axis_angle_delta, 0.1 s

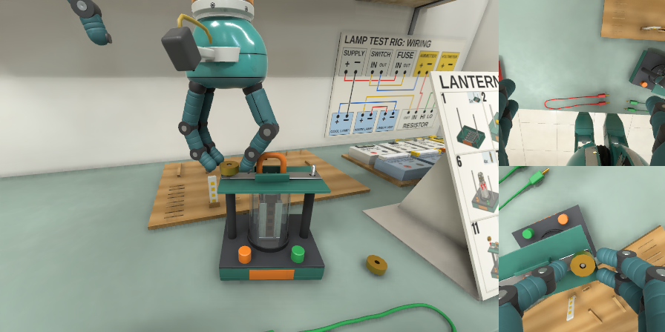R 435 -67 981, 0 0 -100, 56 83 0, 29, tips 0 -23 145, 12 23 146, -12 22 147. L 461 129 1122, 0 0 -100, 0 -100 0, 126, tips 0 75 145, 12 -74 147, -12 -74 147. Base. Head -16 24. Camera 197 -25 1077, 88 -25 -41, -27 -96 0

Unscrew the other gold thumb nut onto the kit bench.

right position: -0.1 0.0 0.1; rotation: 0.00 0.00 -1.00 29.9; gripper: 2.9; thumb: 0.0 0.0 0.0; index: 0.0 0.0 0.0; middle: 0.0 0.0 0.0
left position: 0.0 0.0 0.1; rotation: -0.13 -0.99 -0.11 0.1
head: 0.1 0.0
